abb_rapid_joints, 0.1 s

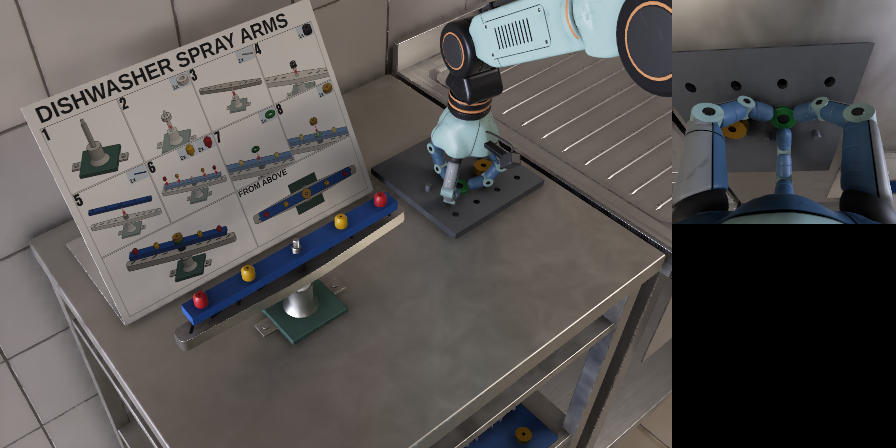R joints -2 43 76 0 54 -69, 590 17 11, 1 0 -100, 34 94 0, 25, tips 0 -22 132, 17 10 132, -17 10 132. Torso joints 280. Camera -116 537 775, 66 -29 -70, -42 -91 -2
MoveAbsJ [-1.6,42.8,75.8,-0.3,53.5,-68.5], vmax, fine, tool0;
g_MoveTo 25.2;
Set_thumb [0.0,-21.8,132.1];
Set_index [17.5,10.0,132.1];
Set_middle [-17.2,9.8,132.2];
Set_torso [280.0];

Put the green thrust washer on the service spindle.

MoveAbsJ [-1.6,43.2,75.8,-0.3,53.4,-68.6], vmax, fine, tool0;
g_MoveTo 9.6;
Set_thumb [0.0,-19.6,130.5];
Set_index [13.6,8.2,129.4];
Set_middle [-12.2,7.7,129.9];
